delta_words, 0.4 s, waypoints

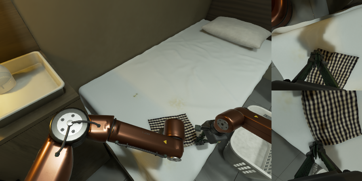R 347 754 278, -10 99 5, -17 -7 98, 2. L 134 755 240, -5 100 6, -17 -7 98, 2. Camera 1292, 0 75 66, 100 0 0

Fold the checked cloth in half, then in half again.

R left 8 up 56 away 46 tipnear 1 close 2 L left 8 up 57 away 47 tipnear 1 close 2
